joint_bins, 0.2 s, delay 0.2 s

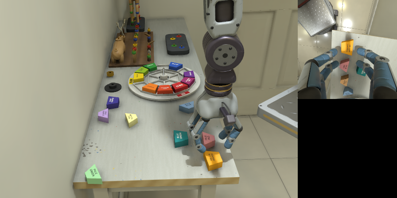R joints -56 41 144 4 -5 -13, 395 259 66, 1 0 -100, 42 91 0, 47, tips 18 -32 146, 18 32 146, -18 31 146, -18 -31 146. Torso joints 520. Base. Camera 14 685 550, 71 -45 -54, -56 -83 -5

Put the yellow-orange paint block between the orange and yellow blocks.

127 134 127 123 123 135 96 128 128 128 128 128 128 128 128 128 128 128 128 128 128 128 128
